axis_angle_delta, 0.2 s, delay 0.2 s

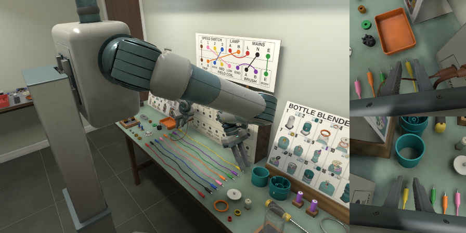R 571 -210 862, 0 -50 -87, -100 1 0, 27. L 575 323 863, 9 49 -86, 98 -19 0, 30. Camera -159 -741 1592, 49 74 -45, 81 -58 -7

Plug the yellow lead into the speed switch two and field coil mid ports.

right position: 0.0 1.1 -1.7
left position: 0.0 -0.7 -1.1; rotation: -0.02 0.01 1.00 4.9; gripper: 3.0
